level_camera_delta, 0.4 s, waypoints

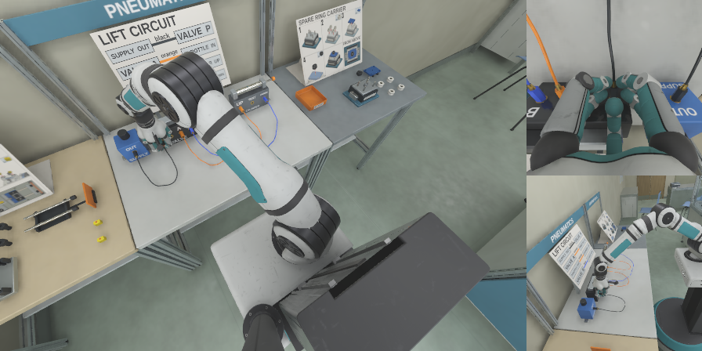R -424 712 550, -8 99 12, -92 -12 38, 23, tips 0 -19 147, 18 -6 146, 11 15 146, 12 -17 93, -18 -6 146. Base. Camera 772, 0 87 49, 100 0 0

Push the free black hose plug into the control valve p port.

R508504488500501499501t500500500i501499500m501500499r499501501l500500500 B500500500
